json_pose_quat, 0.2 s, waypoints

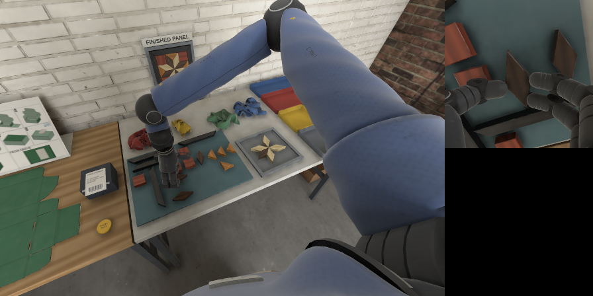R 615 28 853, 0 0 -100, -96 29 0, 26, tips 0 -27 159, 15 23 161, -15 22 160. Camera 132 -28 1538, 63 -21 -74, -31 -95 0
{"arm": {"position": [0.615, 0.028, 0.853], "rotation": [0.001, -0.595, 0.804, 0.001], "gripper": 0.026, "thumb": [0.000, -0.027, 0.159], "index": [0.015, 0.023, 0.161], "middle": [-0.015, 0.022, 0.160]}}

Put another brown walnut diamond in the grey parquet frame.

{"arm": {"position": [0.616, 0.026, 0.855], "rotation": [0.001, -0.593, 0.805, 0.001], "gripper": 0.012, "thumb": [0.000, -0.017, 0.154], "index": [0.015, 0.014, 0.157], "middle": [-0.015, 0.016, 0.158]}}
